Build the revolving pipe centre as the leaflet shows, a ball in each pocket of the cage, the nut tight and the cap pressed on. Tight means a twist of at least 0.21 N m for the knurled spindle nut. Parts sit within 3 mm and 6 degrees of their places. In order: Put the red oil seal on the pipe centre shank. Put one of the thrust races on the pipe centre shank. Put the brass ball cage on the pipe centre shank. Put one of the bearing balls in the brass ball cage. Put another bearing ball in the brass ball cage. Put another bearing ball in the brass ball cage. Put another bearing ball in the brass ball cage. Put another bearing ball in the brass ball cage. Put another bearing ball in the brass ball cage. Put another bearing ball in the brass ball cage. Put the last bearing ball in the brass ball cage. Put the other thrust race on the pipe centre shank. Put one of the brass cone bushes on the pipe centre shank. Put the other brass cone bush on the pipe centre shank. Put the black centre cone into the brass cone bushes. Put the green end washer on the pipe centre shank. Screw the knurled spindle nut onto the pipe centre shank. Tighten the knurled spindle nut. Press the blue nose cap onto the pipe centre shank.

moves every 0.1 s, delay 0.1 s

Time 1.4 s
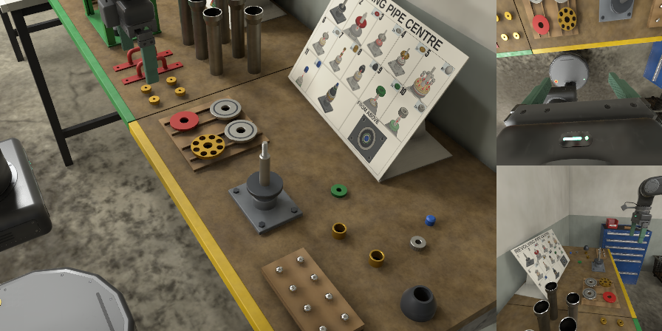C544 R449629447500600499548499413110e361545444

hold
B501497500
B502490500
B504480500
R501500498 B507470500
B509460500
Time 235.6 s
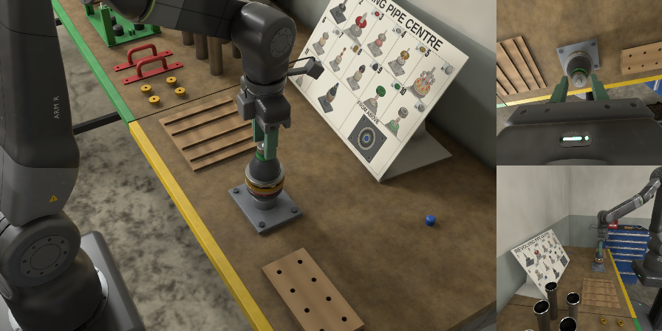C544 R503665432499600499543499410042e439550396

R499500500500470500500
R499500500500470500500
R499499499500470500500
R499499499500473500500
R500499499500484500500
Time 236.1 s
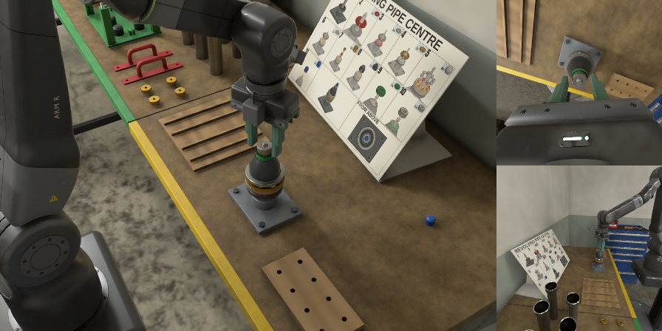C544 R503665432500600499587500451042e440550396

R500500500
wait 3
R499499499
hold
hold
R499500499500500500495
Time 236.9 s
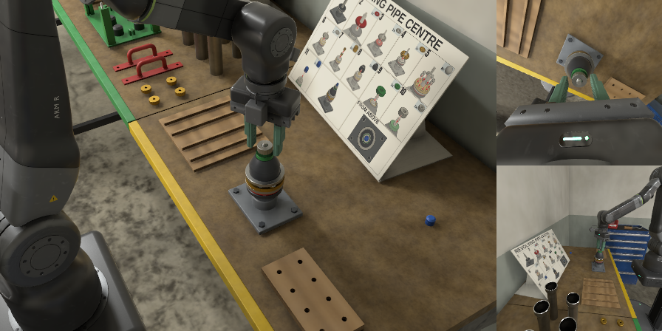C544 R503665432500600499589500455042e440550396

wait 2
R500499500
R500499500500500500495
hold
R499500499500500500495
hold
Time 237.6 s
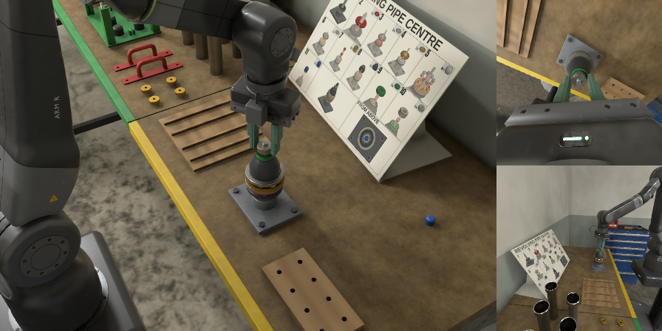C544 R503665432500600498589500455027e440550396

R499500499500500500495
hold
hold
hold
hold
hold
R499499500
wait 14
R500499500500501500500
R500499500500507500500
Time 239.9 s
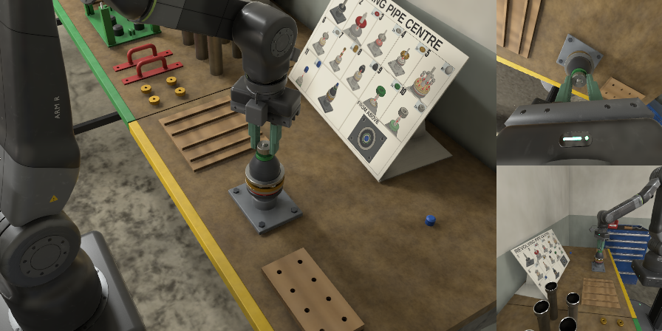C544 R503665432499600498589500455027e440550396

R500499500501513499500
R500499500501515499500
R500499500500515500500
R500499499500515500500
R500499499500515500500
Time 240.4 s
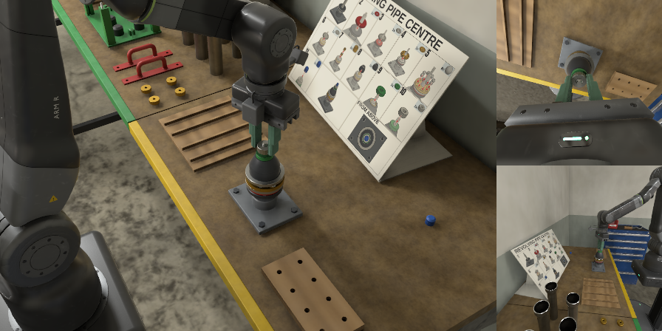C544 R503665432499600499576500435027e440550396

R500499499500515500500
R499499499500515500500
R499499499500515499500
R500499499500515500500
R500499499500515500500
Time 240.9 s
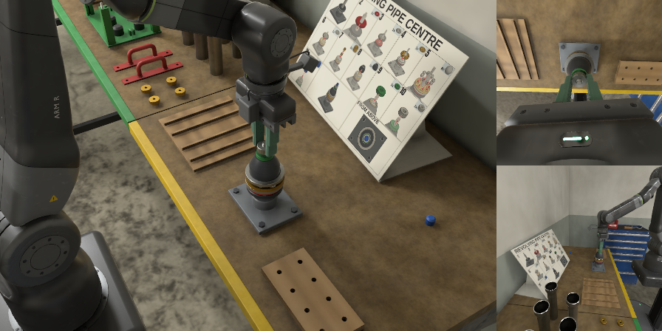C544 R503665432500600499556499417027e439550396

R500499499500515500500
R499499499500515500500
R499499499500515500500
R499499499500515500500
R499499499500515500500
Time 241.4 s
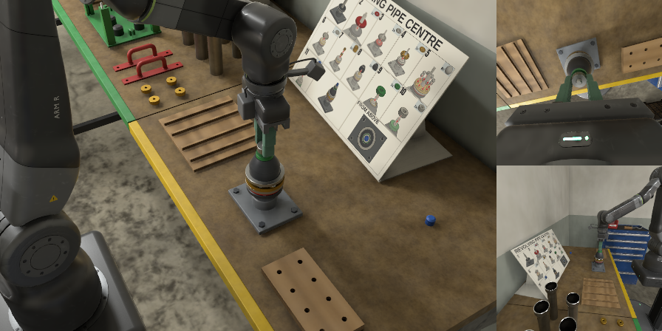C544 R503665432499600499530500405027e440550396

R499499499500515500500
R499499499500514500500
R499499499500508500500
hold
hold
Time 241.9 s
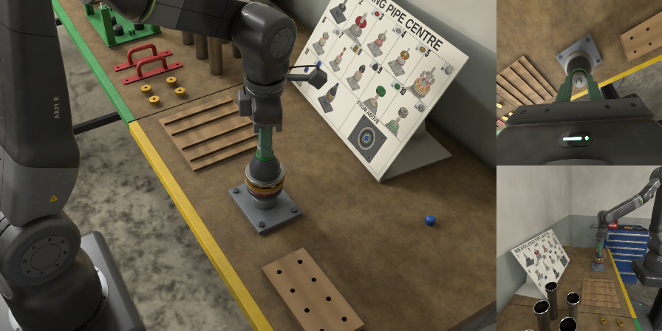C544 R503665432499600500506500400027e440550396

R499499499500503500500
R499499499500516500500
R499499499500528500500
R499499499500533500500
R499499499500533500500
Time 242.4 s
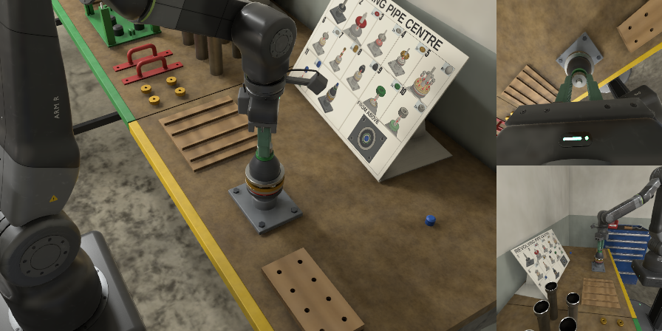C544 R503665432499600500477500403027e439550396

R499499499500533500500
R499499499499533500500
R499499499499533500500
R499500499500533500500
R499500499500534500500
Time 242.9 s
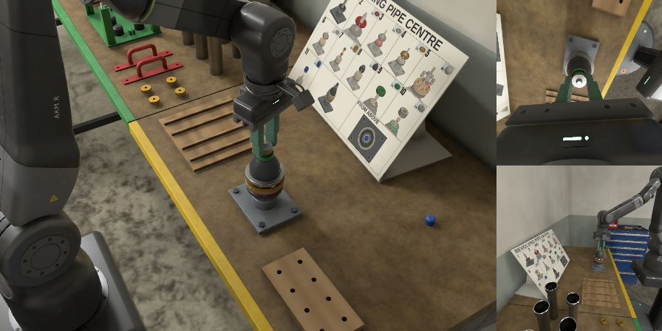C544 R504665432499600500428499430027e439550396

R499500499500534500500
R500499499500533500500
R500499500500533500500
R500499500500533500500
R500499500500533500500
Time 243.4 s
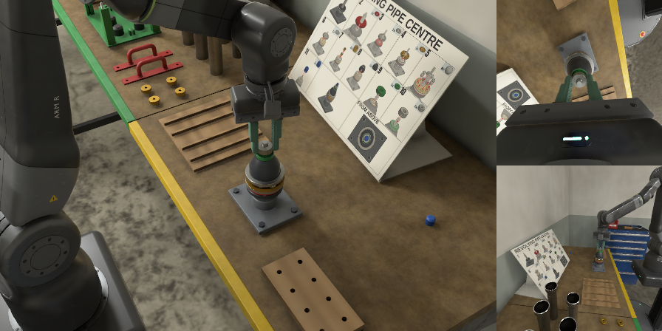C544 R504665432499600501401499487026e440550396

R500499500500530499500
R500499500500518499500
R499499500500506500500
hold
hold
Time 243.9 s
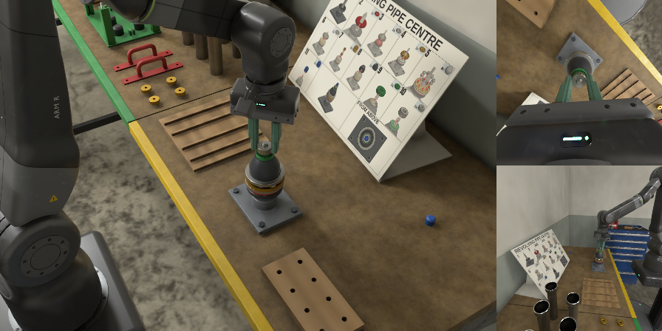C544 R504665432500600501404499529026e440550396

R499499500500500500515
hold
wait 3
R500500499
hold
hold
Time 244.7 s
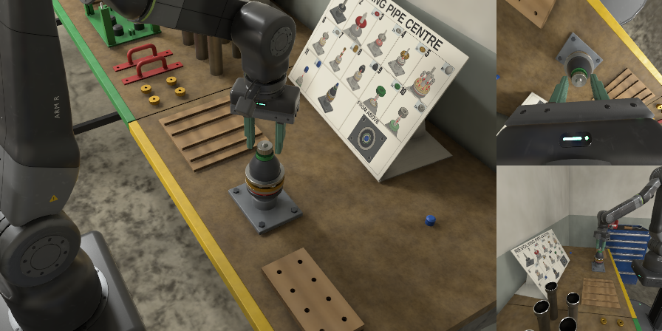C544 R504665432499600501404499529041e440550396

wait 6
R499500499500497500500
R499500499500486500500
R499499499500475500500
R499499499500470500500
R500499499500470500500
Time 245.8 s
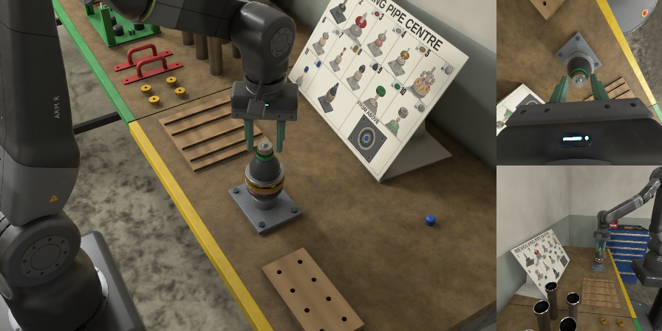C544 R504665432499600500400499503041e440550396

R500500500500470500500
R500500500500470500500
R499499499501470500500
R499499499501470500500
R499500499500470500500
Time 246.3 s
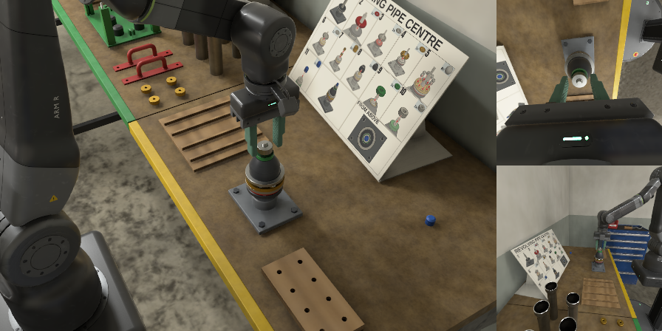C544 R504665432499600501415500447041e439550396

R500500500500469500500
R500499500500469500500
R500499499500470500500
R499500499500470500500
R499500499500470500500
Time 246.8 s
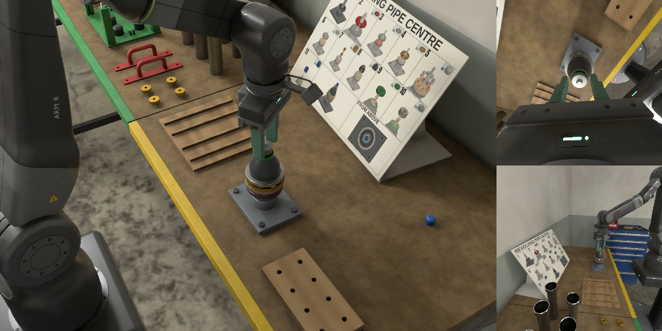C544 R504665432499600500458500409041e440550396

R499499500500470500500
R499499500500470500500
R499500500500470500500
R499500499500470500500
R499499499500470500500
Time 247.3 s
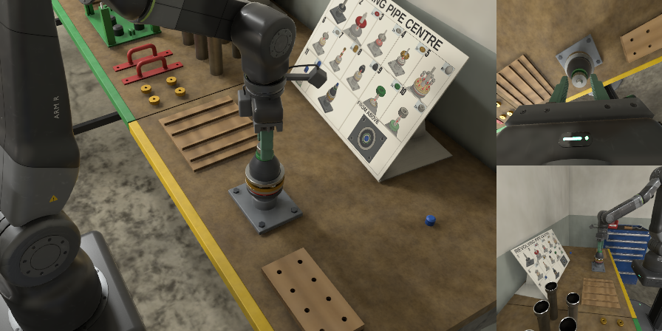C544 R503665432499600499515500401041e440550396

R500499499500470500500
R500500500500470500500
R499500500500470500500
R499499500500470500500
R499499499500470500500
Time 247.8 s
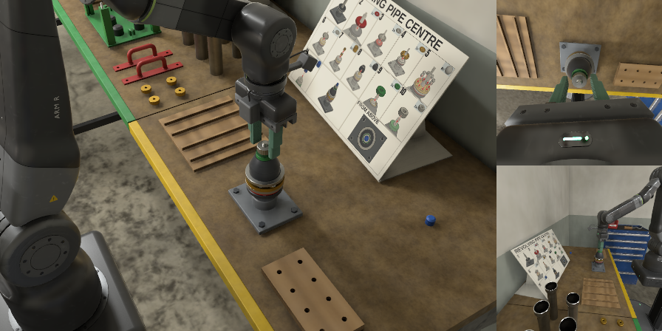C544 R503665432500600499571500429041e440550396

R500500499500470500500
R500500499500470500500
R499499499500473500500
R499499499500484500500
hold
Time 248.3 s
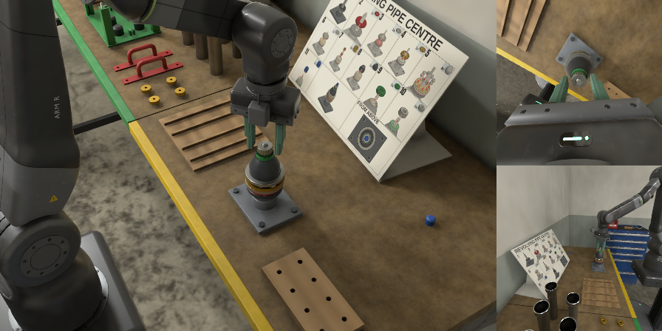C544 R503665432500600499595500470041e440550396

hold
R499500500500500500500
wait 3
R500499500500500500495
hold
hold
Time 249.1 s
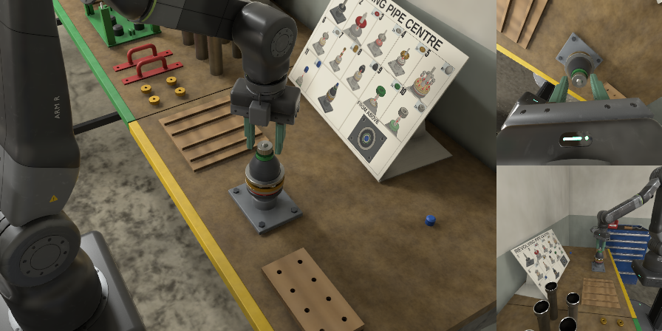C544 R503665432500600499596500471041e440550396

hold
R499500499500500500495
hold
R499499499500500500495
hold
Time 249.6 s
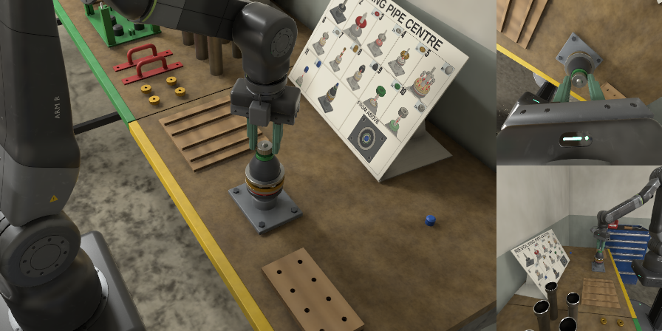C544 R503665432500600499596500471027e440550396

R499499500501500499495
hold
R499499500500500500500
hold
hold
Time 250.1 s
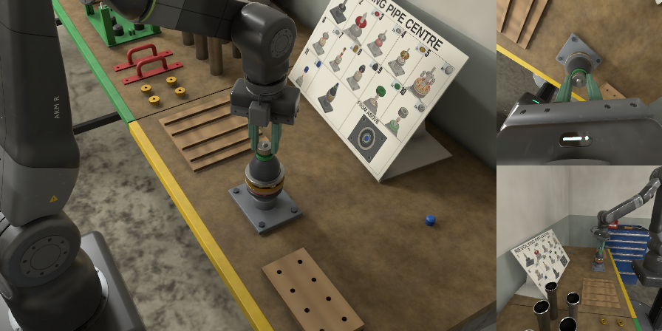C544 R503665432500600499596500472026e440550396

hold
hold
hold
hold
hold
hold
hold
R499499499
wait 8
R499499499500504500500
R499499499500518500500
R499499499500532500500
R499499499500538500500
R499499499500539500500
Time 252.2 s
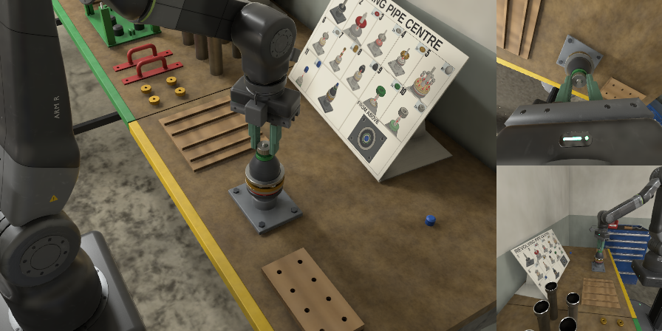C544 R503665432500600499585499448026e440550396

R499499500500539500500
R499499500500539500500
R499499499500539500500
R499499499500539500500
R499499499500539500500
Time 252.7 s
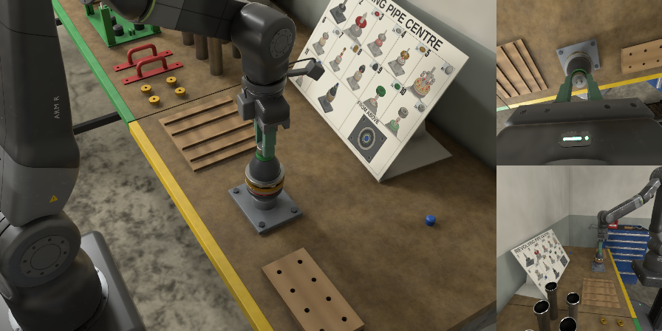C544 R503665432500600499527499404026e439550396

R499499500500539500500
R499499500500539500500
R499499500500539500500
R499499499500539500500
R499499499500539500500
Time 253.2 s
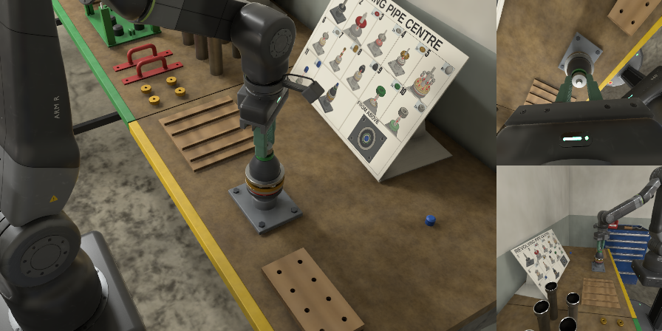C544 R504665432499600500448499415026e439550396

R499499499500539500500
R499499500500539500500
R499499500500539500500
R499499500500539500500
R500499499500539500500
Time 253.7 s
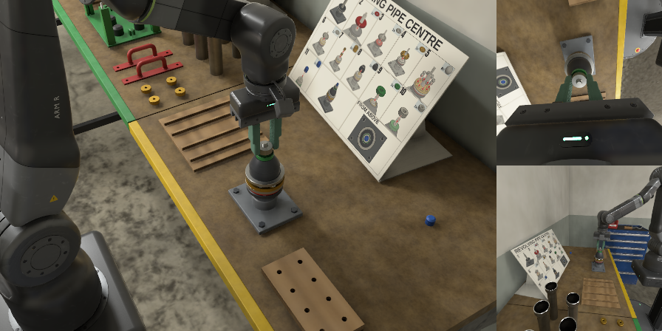C544 R504665432499600500406499466026e440550396

R500499499500539500500
R500499499500535500500
R499499500500521500500
hold
R499499500500501500500
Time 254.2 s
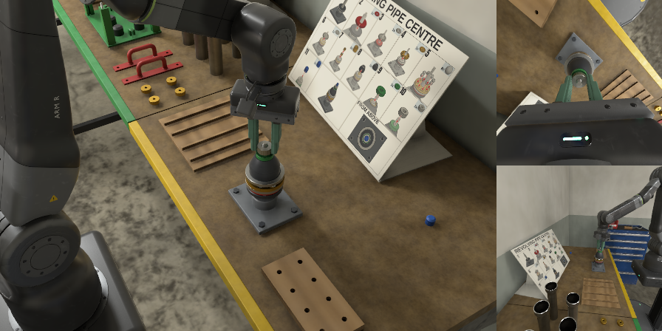C544 R504665432499600501404499528026e440550396

hold
hold
R499499500500500500515
hold
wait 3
R500500499
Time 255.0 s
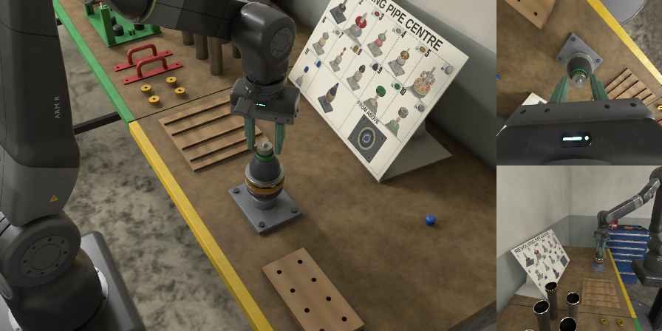C544 R504665432499600500404499529041e440550396

hold
hold
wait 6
R499499499500497500500
R499499499500486500500
R499500499500475500500
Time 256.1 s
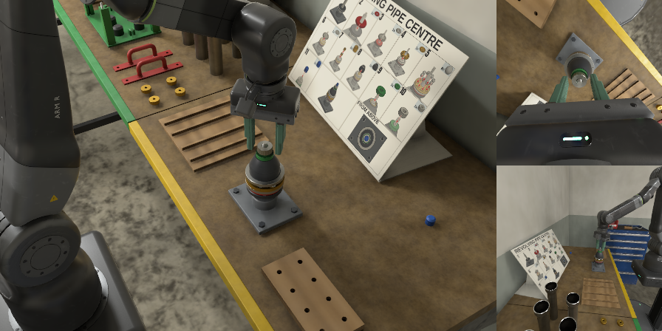C544 R504665432499600500404499527041e440550396

R499500500500470500500
R499499500500470500500
R500499500500470500500
R500500499500470500500
R500500499501470500500
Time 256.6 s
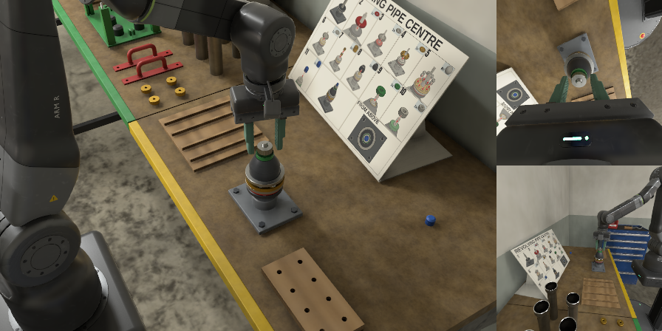C544 R504665432499600500403499474041e440550396

R499499499501470500500
R499499499500470500500
R499500500500469500500
R500500500500469500500
R500499499500470500500
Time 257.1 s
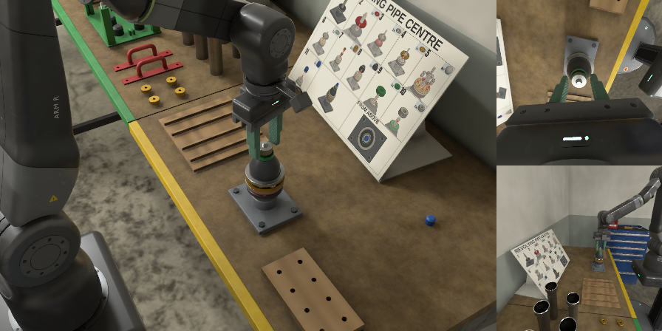C544 R503665432499600500434500425041e439550396

R499499499500470500500
R499500500500470500500
R499500500500470500500
R500499500500470500500
R499499499500470500500
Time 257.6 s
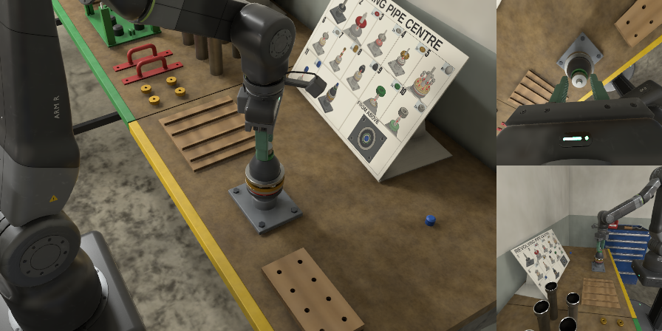C544 R503665432499600500492499400041e440550396

R499500499500470500500
R499500499500470500500
R500499500500470500500
R500499500500470500500
R500500499500470500500
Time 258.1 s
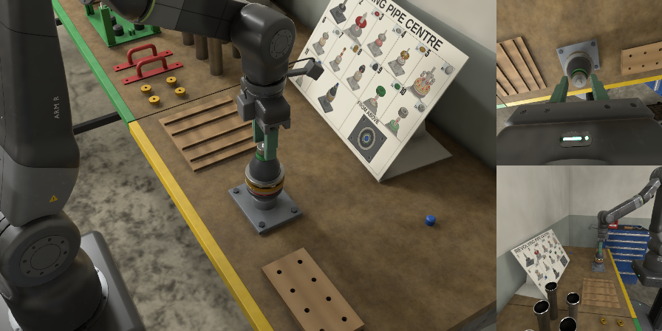C544 R503665432500600499542499409041e440550396

R499500499500470500500
R499499499500470500500
R499499500500470500500
R500500500500470500500
R500500500500473500500
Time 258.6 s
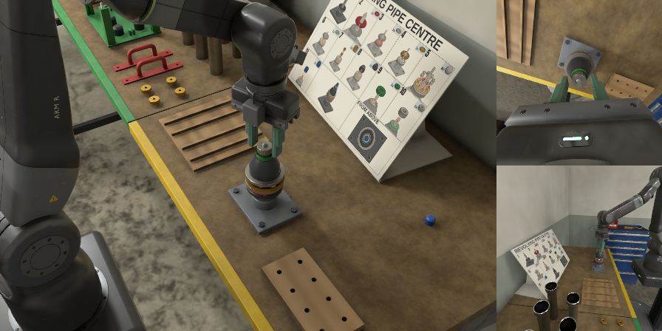C544 R503665432500600499585500447041e440550396

R499499499500484500500
hold
hold
R499500500500500500500
hold
hold
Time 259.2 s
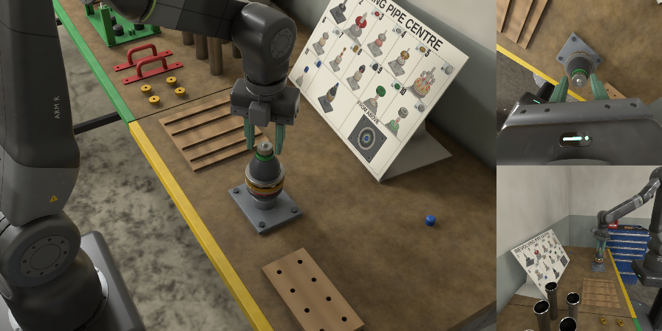C544 R503665432500600499596500471041e440550396

hold
R500499499500500500495
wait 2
R499500499500500500495
hold
R499500500500500500495
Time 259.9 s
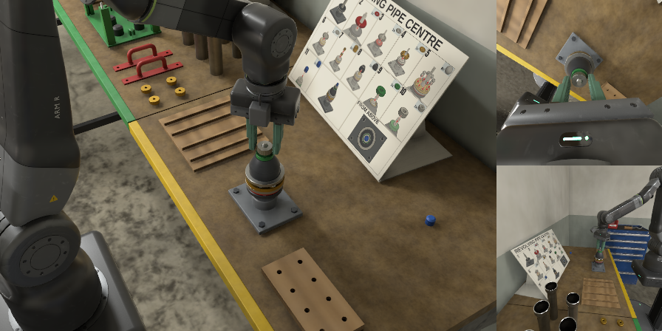C544 R503665432500600499596500471033e440550396

hold
R500499500501500500495
R500499499
R499499499500500499500
hold
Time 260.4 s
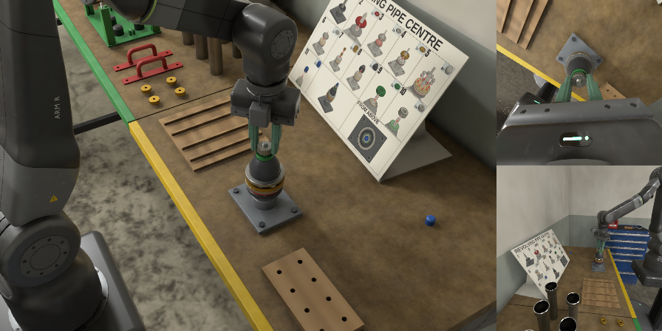C544 R503665432500600500596500471027e440550396

R499499499500500500495
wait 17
R499499500500504500500
R499499500500518500500
R499499500500532500500
R499499499500538500500
